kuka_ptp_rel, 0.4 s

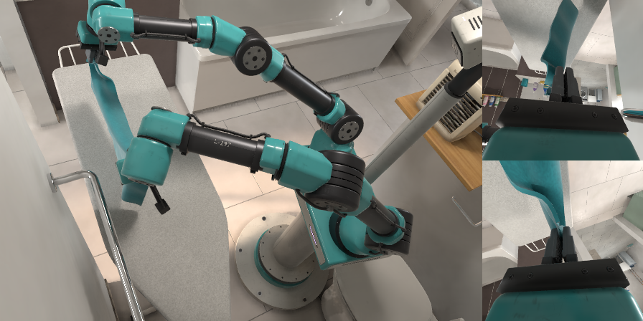R joints -2 50 35 -24 78 -103, 825 -386 1168, 30 -7 -95, 93 24 28, 6. L joints -24 45 58 4 69 124, 735 -1 1160, 11 -46 -88, 98 22 0, 3. Camera 737 456 1939, -28 -48 -83, -96 22 19

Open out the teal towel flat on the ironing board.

R: GRIP(5.8)
L: GRIP(0.0)
